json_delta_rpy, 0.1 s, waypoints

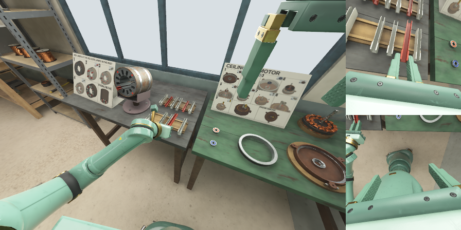R 324 -128 437, 0 0 -100, 0 -100 0, 110. L 515 99 80, 68 -26 -68, -27 -96 10, 16. Base. Camera 157 13 530, 70 12 -70, 16 -99 0

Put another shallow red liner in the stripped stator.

{"right": {"position": {"x": 0.1, "y": 0.2, "z": 0.1}}, "left": {"position": {"x": -20.9, "y": 48.0, "z": 43.6}, "rotation": {"roll": -7.7, "pitch": 6.8, "yaw": 0.5}, "grip": 0.00}, "base": {"forward": -0.2, "left": -0.5, "turn_left": 0.0}}
